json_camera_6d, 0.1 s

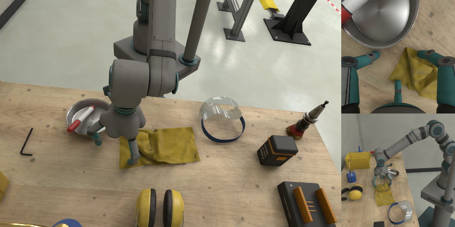R -160 93 708, -23 60 77, 97 8 23, 115, tips 0 -65 179, 59 34 179, -61 35 179. Camera 654, 15 -61 -78
{"arm": {"position": [-0.160, 0.093, 0.708], "rotation": [-0.076, -0.796, 0.600, 0.969, 0.083, 0.232], "gripper": 0.115, "thumb": [0.000, -0.065, 0.179], "index": [0.059, 0.034, 0.179], "middle": [-0.061, 0.035, 0.179]}}

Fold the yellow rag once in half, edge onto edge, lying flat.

{"arm": {"position": [-0.157, 0.081, 0.693], "rotation": [-0.075, -0.800, 0.595, 0.968, 0.086, 0.237], "gripper": 0.113, "thumb": [0.000, -0.065, 0.179], "index": [0.057, 0.033, 0.179], "middle": [-0.059, 0.034, 0.179]}}
